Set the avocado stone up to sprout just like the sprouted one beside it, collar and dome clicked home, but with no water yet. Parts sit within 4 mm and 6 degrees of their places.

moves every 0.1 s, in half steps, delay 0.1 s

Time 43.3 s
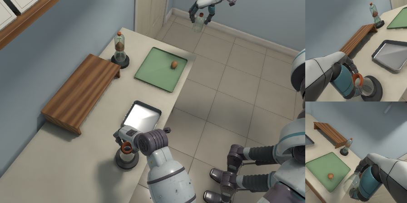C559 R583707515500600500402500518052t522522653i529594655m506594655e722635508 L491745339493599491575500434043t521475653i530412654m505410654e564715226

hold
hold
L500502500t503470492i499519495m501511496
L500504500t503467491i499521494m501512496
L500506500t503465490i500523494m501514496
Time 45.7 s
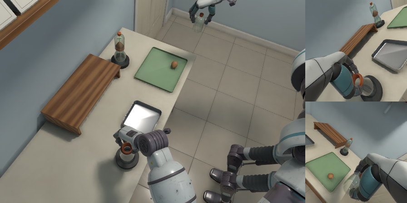C559 R583707515500600500402500518052t521522653i529594655m506594655e722635508 L491746339493599491575500434042t521475653i530413654m505411655e565716226

L500494500
L500492500t504467491i498521494
L500490500t503473494i498517496m501512496
Lt504469492i498519495m501513496
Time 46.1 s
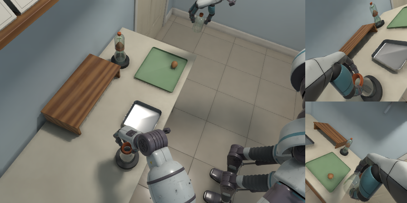C559 R582707515500600500402500518052t521522653i529594655m506594655e722635508 L491745339493599491575499434042t521475653i530413654m505411655e564715226

Lt504466490i499522494m502514495
Lt504464490i499523494
hold
hold
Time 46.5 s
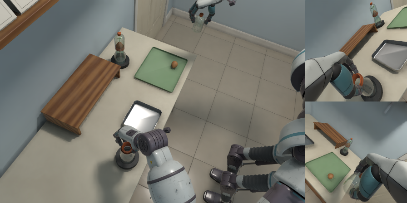C559 R582707515500600500402500518052t521522653i529594655m506594655e722635508 L491745339493599491575499434042t522475653i530413655m506411655e564715226

L500500500t503464490
L500502500
L500504500
L501506501
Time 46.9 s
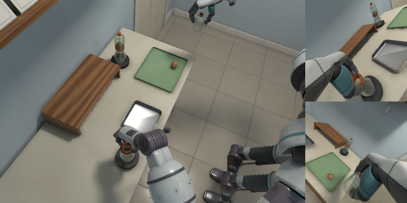C559 R582707515500600500402500518052t521522653i529594655m506594655e722635508 L491745339493599491575499434042t522474653i529413655m506411655e564716226

L501506501
hold
L500504500t503467491i500521494
Lt502474494i500517496m500511497
Lt502473493m500511496
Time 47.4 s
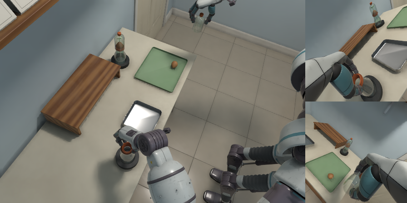C559 R583707515500600500402500518052t521522653i529594655m506594655e722635508 L491746340493599491575499434043t522476653i529413655m506411654e564716226

Lt502469492i499519495m500512496
Lt502475494i499515496m501510497
Lt500491499i500505499m500504499
Lt500501500i500499500m501500500
Lm500499500
Li500498500m500499500
Lt500499500m500499500
Lt500501500i500496500m500497500
Lt500504500i500491500m500492500
